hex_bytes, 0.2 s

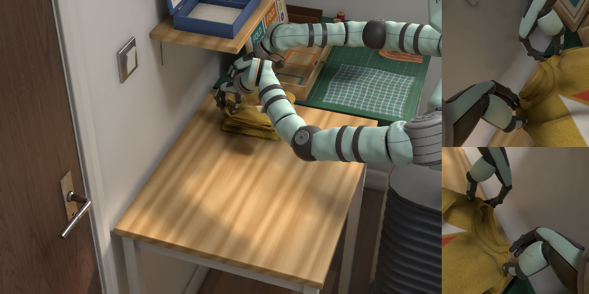R 45 1190 1864, -13 99 5, -99 -13 -5, 22, tips 13 22 104, 18 57 106, 3 57 106. L 6 1191 1735, -10 99 3, 80 10 -60, 22, tips 13 -22 104, 19 -57 106, 4 -56 106. Base. Camera 1268, -1 61 79, 100 1 0

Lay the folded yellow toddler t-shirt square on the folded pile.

7F782580680B8078129878008008008047F27FF7FE8197FE7FF7E08018068057CE9588097F38027FD8108027FD7ED7FA800800800
